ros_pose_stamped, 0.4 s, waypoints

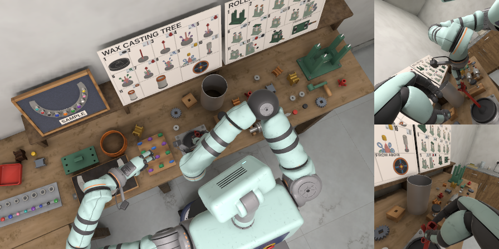R 402 4 169, 52 11 -85, 18 -98 -2, 5, tips 14 28 105, 13 54 105, 6 37 55. L 365 201 253, 13 -49 -86, -34 79 -50, 24, tips 13 -21 104, 18 -57 105, 4 -58 105. Base. Camera 139 158 1337, 26 -11 -96, -40 -92 0
right_pose: {position: {x: 0.4024, y: 0.0040, z: 0.1686}, orientation: {x: -0.957, y: -0.085, z: -0.275, w: 0.036}}
right_gripper: {position: 0.0050}
right_thumb: {thumb_x: 0.0136, thumb_y: 0.0283, thumb_z: 0.1045}
right_index: {index_x: 0.0133, index_y: 0.0545, index_z: 0.1054}
right_middle: {middle_x: 0.0057, middle_y: 0.0373, middle_z: 0.0554}
left_pose: {position: {x: 0.3648, y: 0.2007, z: 0.2532}, orientation: {x: -0.187, y: 0.947, z: -0.261, w: 0.019}}
left_gripper: {position: 0.0237}
left_thumb: {thumb_x: 0.0126, thumb_y: -0.0213, thumb_z: 0.1044}
left_index: {index_x: 0.0178, index_y: -0.0574, index_z: 0.1054}
left_middle: {middle_x: 0.0035, middle_y: -0.0577, middle_z: 0.1053}
base: {forward: 0.0000, left: 0.0000, turn_left: 0.000}

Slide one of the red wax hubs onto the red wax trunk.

right_pose: {position: {x: 0.4021, y: 0.0047, z: 0.1218}, orientation: {x: -0.956, y: -0.088, z: -0.276, w: 0.040}}
right_gripper: {position: 0.0000}
right_thumb: {thumb_x: 0.0144, thumb_y: 0.0341, thumb_z: 0.1028}
right_index: {index_x: 0.0140, index_y: 0.0488, index_z: 0.1041}
right_middle: {middle_x: 0.0057, middle_y: 0.0368, middle_z: 0.0561}
left_pose: {position: {x: 0.3651, y: 0.2007, z: 0.2535}, orientation: {x: -0.187, y: 0.947, z: -0.261, w: 0.019}}
left_thumb: {thumb_x: 0.0128, thumb_y: -0.0214, thumb_z: 0.1044}
left_index: {index_x: 0.0177, index_y: -0.0571, index_z: 0.1057}
left_middle: {middle_x: 0.0035, middle_y: -0.0577, middle_z: 0.1054}
base: {forward: 0.0002, left: 0.0002, turn_left: 0.000}
